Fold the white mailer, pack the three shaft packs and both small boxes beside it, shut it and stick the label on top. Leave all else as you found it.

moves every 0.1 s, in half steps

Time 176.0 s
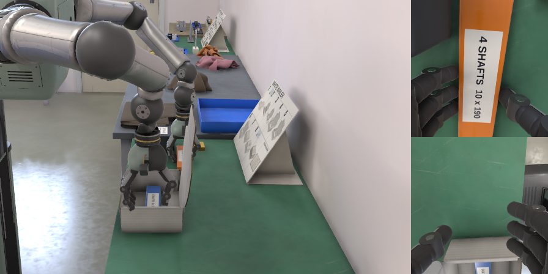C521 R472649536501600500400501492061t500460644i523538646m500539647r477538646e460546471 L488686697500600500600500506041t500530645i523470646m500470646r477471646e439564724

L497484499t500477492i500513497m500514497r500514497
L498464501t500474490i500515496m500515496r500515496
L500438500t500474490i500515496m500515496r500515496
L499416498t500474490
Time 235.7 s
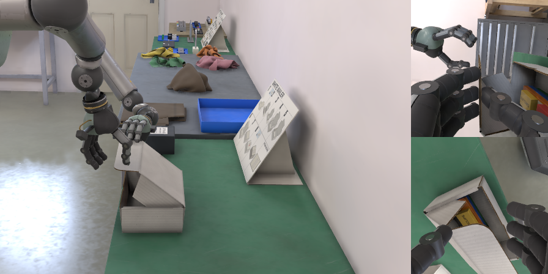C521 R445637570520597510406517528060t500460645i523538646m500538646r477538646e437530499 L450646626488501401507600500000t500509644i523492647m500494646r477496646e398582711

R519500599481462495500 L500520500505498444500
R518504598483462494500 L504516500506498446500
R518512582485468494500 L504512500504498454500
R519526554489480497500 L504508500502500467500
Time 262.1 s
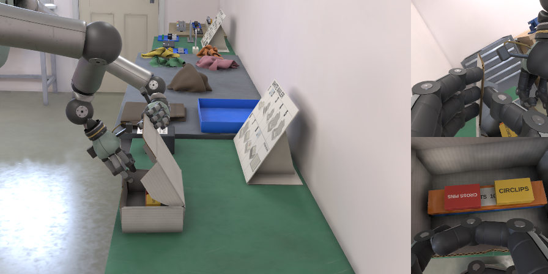C521 R451662603559581505507500400058t500461646i523477602m500537648r477477602e442558551 L465629628497485401417555494000t500510644i523495646m500495646r477496646e398590705

Rt500555497i500524551m500478508r500524551
Rt500569484i500528539m500478506r500528539
Rt500557480i500521519
Rt500540479m500491500r500509505
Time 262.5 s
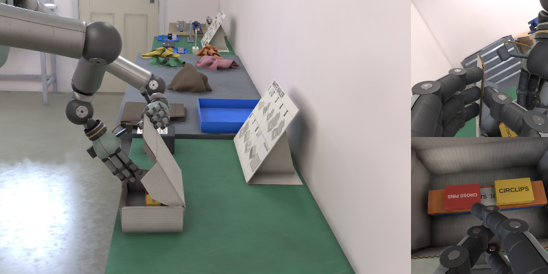C521 R451662603559581505507500400000t500515646i523502652m500525657r477502652e442558551 L465629628497485401417555494000t500510644i523495646m500495646r477496646e398590705

Rt500520488i500496499m500487498r500496499
Rt500513491i500461473m500443477r500463476
Rt500502493i500445412m500417415r500444413
Rt500491494i500485376m500446369r500483373
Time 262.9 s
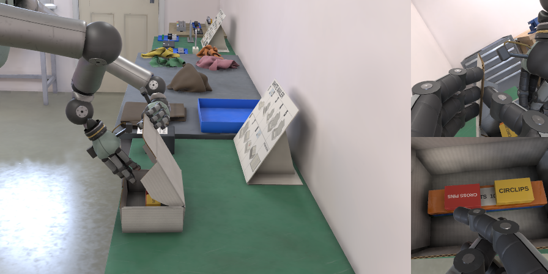C521 R451662603559581505507500400000t500515646i523468629m500522656r477469630e442558551 L465629628497485401417555494000t500510644i523495646m500495646r477496646e398590705

Rt500492491i500520394m500471365r500525389 Li500514493m500507497r500517491
Rt500498490i500542442m500478366
Rt500505491
Rt500508494
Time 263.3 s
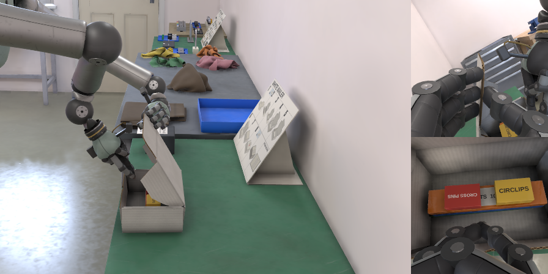C521 R451662603559581505507500400000t500493643i523461543m500501649r477460540e442558551 L465629628497485401417555494000t500510644i523495646m500495646r477496646e398590705

Rt500507496
Rt500489500m500469387
Rt500489500m500456433
Rt500490500m500484486
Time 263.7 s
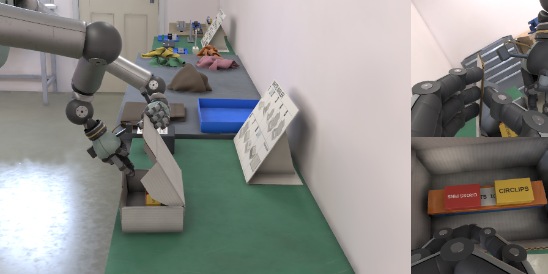C521 R451662603559581505507500400000t500480640i523461543m500489644r477460540e442558551 L465629628497485401417555494000t500510644i523495646m500495646r477496646e398590705

Rt500490499m500507501
Rt500493498m500507501
Rt500495498m500507501
Rt500499498m500507500
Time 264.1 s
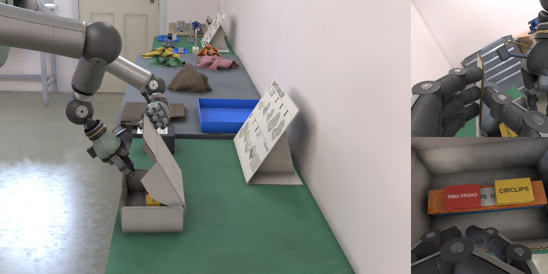C521 R451662603559581505507500400005t500471639i523461543m500493642r477460540e442558551 L465629628497485401417555494000t500510644i523495646m500495646r477496646e398590705

Rt500502498m500507500
Rt500502498m500508501
Rm500509502
Rm500510502
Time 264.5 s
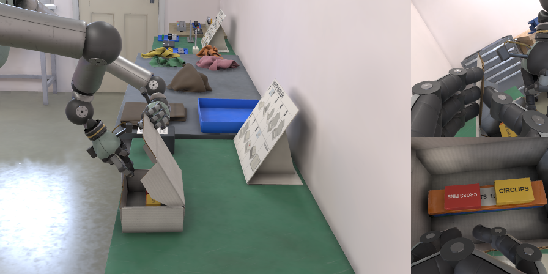C521 R451662603559581505507500400012t500472637i523461543m500501643r477460540e442558551 L465629628497485401417555494000t500510644i523495646m500495646r477496646e398590705

Rm500510502
Rt500500501m500510502
Rt500499501m500511502
Rt500499501m500511502
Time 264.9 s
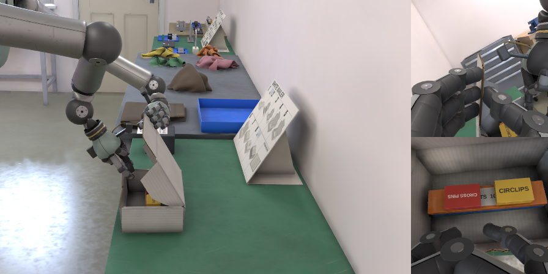C521 R451662603559581505507500400023t500472638i523461543m500513645r477460540e442558551 L465629628497485401417555494000t500510644i523495646m500495646r477496646e398590705

R498498497t500499501m500511502
Rm500511501
R498500497m500511501
Rm500510500
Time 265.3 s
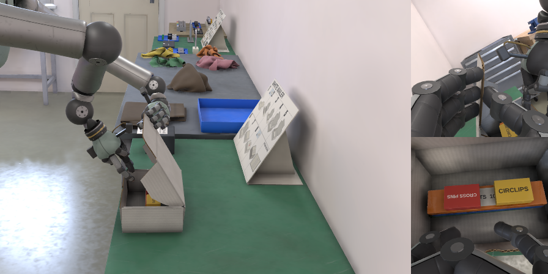C521 R451662603559581505507500400037t500471639i523461543m500526647r477460540e442558551 L465629628497485401417555494000t500510644i523495646m500495646r477496646e398590705

R498498497m500511500
R498498497498500501500m500509500
R501504497496500505500
R504514500494502510500
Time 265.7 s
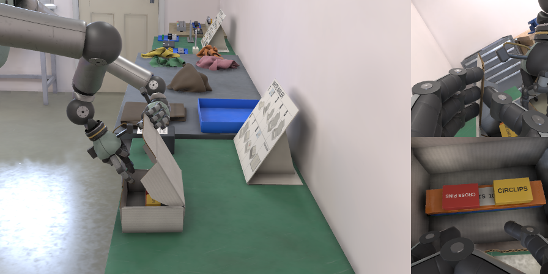C521 R452663602557582503508499400048t500470639i523461543m500536647r477460540e442558551 L465629628497485401417555494000t500510644i523495646m500495646r477496646e398590705

R513528502488506520500
R518540504483508528500
R517536502485506527500
R512522500490504519500
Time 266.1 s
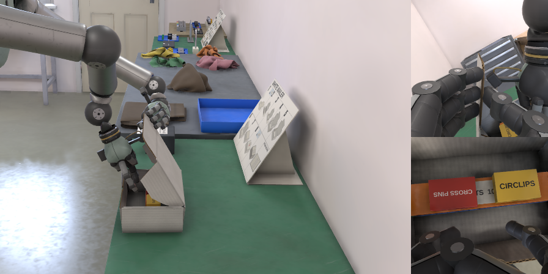C521 R455671603543590492504489401049t500470639i523461543m500537647r477460540e441560552 L465629628497485401417555494000t500510644i523495646m500495646r477496646e398590705

R503510498494502510500
R499502498
hold
hold
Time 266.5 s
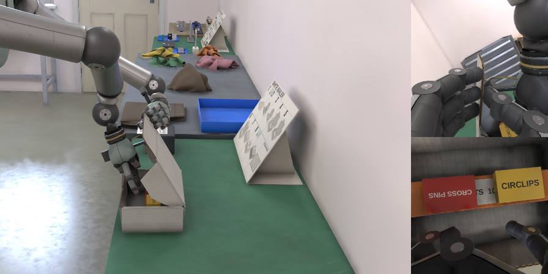C521 R456672603538592489504487401049t500470639i523461543m500537647r477460540e441561553 L465629628497485401417555494000t500510644i523495646m500495646r477496646e398590705

R501504497500500504500
R503512498500500509500
R507522501499500514500
R508530502499500519500
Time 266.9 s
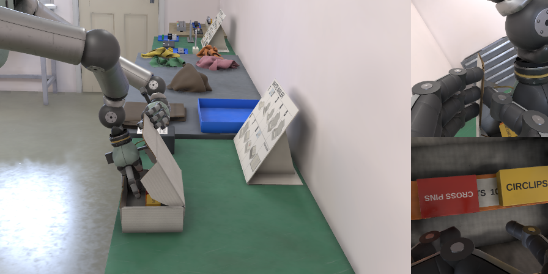C521 R457676604531595489505487401049t500470639i523461543m500537647r477460540e440562553 L465629628497485401417555494000t500510644i523495646m500495646r477496646e398590705

R506532503499500519500
R505532502499500514500
R505530502 Lt500477488i500515492m500506498r500518491
R502526499501500502500
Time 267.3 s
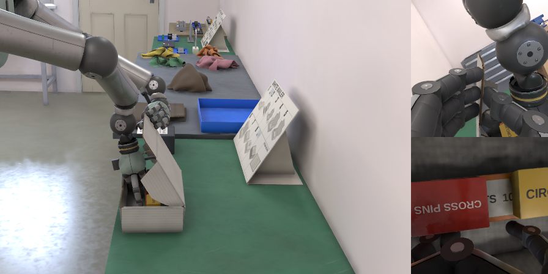C521 R459683604522597488506486401049t500470639i523461543m500537647r477460540e439567555 L465629628497485401417555494000t500510644i523495646m500495646r477496646e398590705

R499516498501500502500
R499510498
R499504498
hold
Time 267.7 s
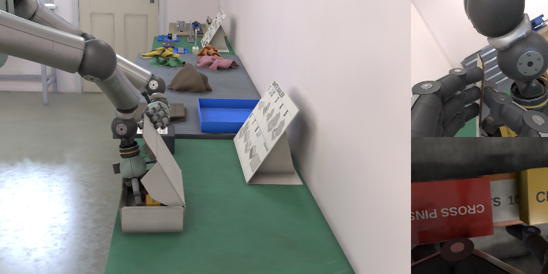C521 R459686604521597488506487401049t500470639i523461543m500537647r477460540e438569555 L465629628497486401417555494000t500510645i523495646m500495646r477496646e398590705

hold
R501498497501500497500
R504498495
R509498495500500496500
R512496493501500493500
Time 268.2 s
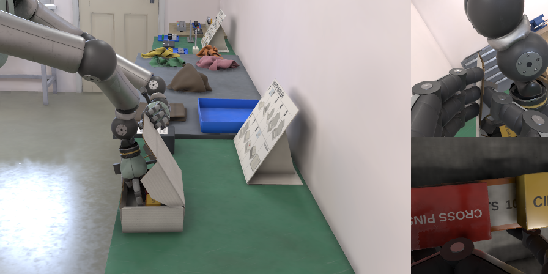C521 R460686604523597488506486401049t500470639i523461543m500537647r477460540e438569555 L465629628497486401417555494000t500510645i523495646m500495646r477496646e398590705

R514496492502500492500t500501499
R517498490501500490500t500502498
R519498489500502491500m500502499
R517496490501502493500m500503499
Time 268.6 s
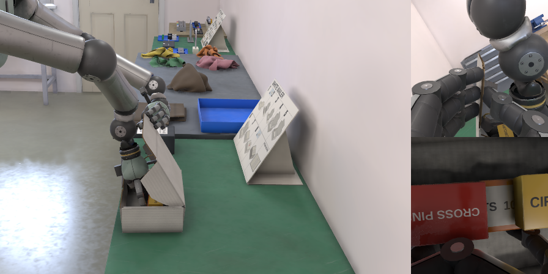C521 R462686603529595489505487401048t500471638i523461543m500536647r477460540e438569555 L465629628497486401417555494000t500510645i523495646m500495646r477496646e398590705

R516496491501500493500m500505499
Rm500506500
R508496493
Rm500504501
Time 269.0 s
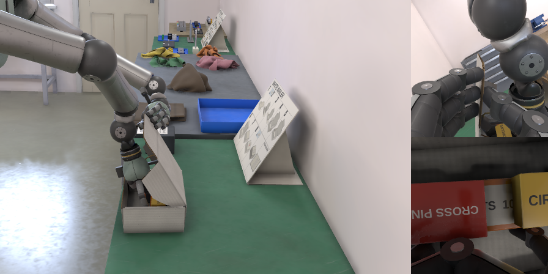C521 R464686603531594489506487401052t500471637i523461543m500541647r477460540e438568554 L465629628497486401417555494000t500510645i523495646m500495646r477495647e398590705

Rm500501502
Rm500498502
Rm500495502
Rm500493501 Lr500519489
Rm500492500
R502496499m500492498
R498496501501502502500m500496498
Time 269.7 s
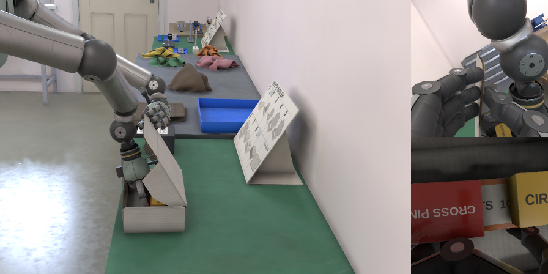C521 R464686602531594488505486401047t500471637i523461543m500536648r477460540e438568554 L465629628497486401417555494000t500510645i523495646m500495646r477496646e398590705

R490498506499502507500m500500498
R482496508499500510500m500505498
R477490508499500510500m500505499
R478484506498500508500m500503500
